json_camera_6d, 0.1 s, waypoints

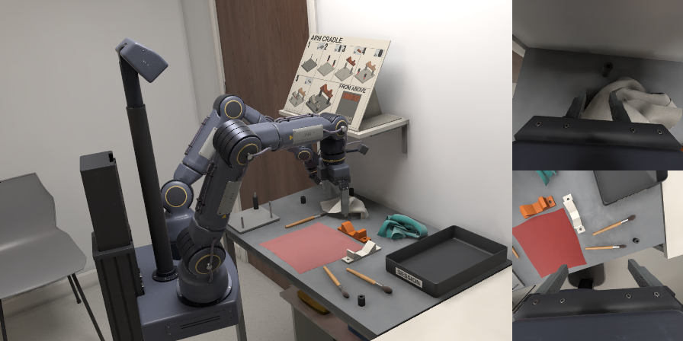R 226 88 1601, 10 93 35, 28 31 -91, 110. L 289 67 2129, 55 64 54, 52 25 -82, 42. Base. Camera 913, -11 -93 -35
{"right": {"position": [0.226, 0.088, 1.601], "rotation": [0.953, -0.195, 0.230, 0.283, 0.312, -0.907], "gripper": 0.110}, "left": {"position": [0.289, 0.067, 2.129], "rotation": [0.656, -0.729, 0.194, 0.519, 0.249, -0.818], "gripper": 0.042}, "base": [0.000, 0.000, 0.000]}

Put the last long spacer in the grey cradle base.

{"right": {"position": [0.226, 0.088, 1.601], "rotation": [0.953, -0.195, 0.230, 0.283, 0.313, -0.907], "gripper": 0.110}, "left": {"position": [0.315, 0.070, 2.130], "rotation": [0.655, -0.731, 0.192, 0.517, 0.249, -0.819], "gripper": 0.042}, "base": [0.000, 0.000, 0.000]}
